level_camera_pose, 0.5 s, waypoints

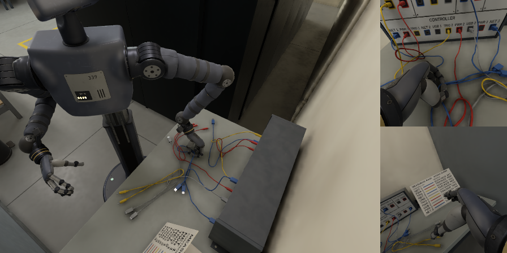R -411 737 353, 89 46 -2, 7 -20 -98, 96, tips 15 -12 123, 21 106 124, 4 106 125, -13 107 122, -28 104 102. L 52 969 584, -15 85 -50, -96 0 29, 0, tips 17 -38 106, 19 -51 108, 7 -45 63, -10 -43 56, -22 -42 51. Base. Camera 979, 2 77 64, 100 -3 0
R397684338589546498507480402096t500500500i500500500m500500500r500500500l500500500 L513742396485585450404500529000t500500500i500500500m500500500r500500500l500500500 B500500500

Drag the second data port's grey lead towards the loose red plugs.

L525742412479585452409500541000t504476482i506522481m500501500r500499500l501500500
